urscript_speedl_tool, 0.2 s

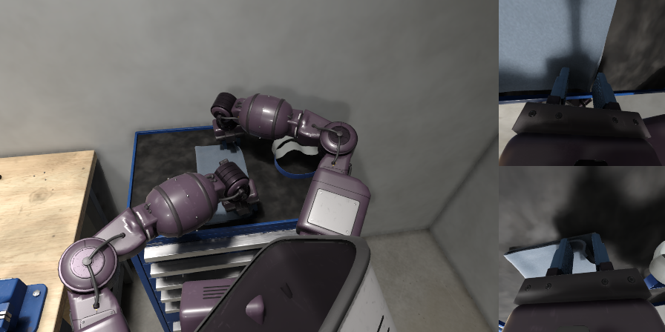R -42 775 864, 9 98 19, 97 -13 18, 34. L 10 769 584, 22 94 27, 95 -27 17, 40. Camera 805, 2 72 69, 100 -3 0

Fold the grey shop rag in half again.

speedl(in_tool([0.009, 0.072, -0.042, -0.02, 0.02, -0.05]), a=5) # right
rq_move(146) # right
speedl(in_tool([0.009, 0.074, -0.026, 0.00, 0.00, 0.00]), a=5) # left
rq_move(146) # left
